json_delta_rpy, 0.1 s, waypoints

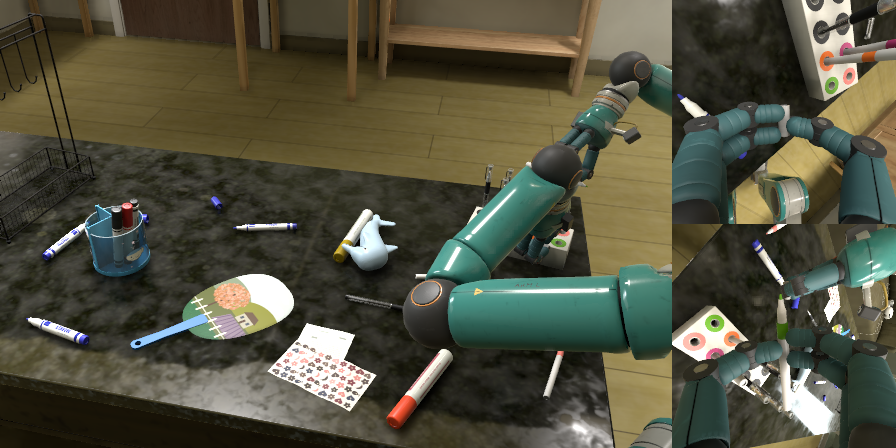R 542 -79 644, -7 71 -70, 8 70 71, 3, tips 0 -10 129, 12 10 130, -12 9 130. L 502 16 561, 21 -37 -91, 3 -92 38, 2, tips 0 11 129, 12 -8 131, -12 -10 130. Base. Camera -35 905 1277, 65 -51 -57, -62 -79 0

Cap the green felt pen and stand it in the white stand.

{"right": {"position": {"x": 1.2, "y": -21.2, "z": 0.0}, "rotation": {"roll": -0.1, "pitch": -0.5, "yaw": 0.1}, "grip": 0.00, "thumb": {"thumb_x": 0.0, "thumb_y": 14.9, "thumb_z": -11.1}, "index": {"index_x": 0.0, "index_y": -12.9, "index_z": -8.1}, "middle": {"middle_x": 0.0, "middle_y": -12.9, "middle_z": -8.0}}, "left": {"position": {"x": 40.4, "y": 19.2, "z": -70.0}, "rotation": {"roll": 21.3, "pitch": -2.3, "yaw": 3.7}, "grip": 0.00, "thumb": {"thumb_x": 0.0, "thumb_y": -16.6, "thumb_z": -15.4}, "index": {"index_x": 0.0, "index_y": 7.7, "index_z": -3.4}, "middle": {"middle_x": 0.0, "middle_y": 15.1, "middle_z": -9.2}}, "base": {"forward": -0.4, "left": 0.5, "turn_left": 0.0}}
